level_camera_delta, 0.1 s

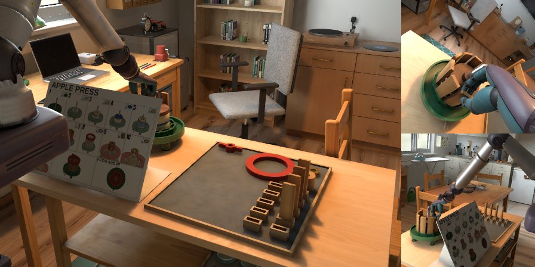R -197 485 1307, 4 100 2, 51 -4 86, 7, tips 15 36 125, 23 58 125, 7 58 125, -10 41 64, -22 39 58. Base. Camera 651, 0 41 91, 100 -1 0

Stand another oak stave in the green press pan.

R500501500500500500501t500499500i500501500m500501500r500500500l500500501 B500500500
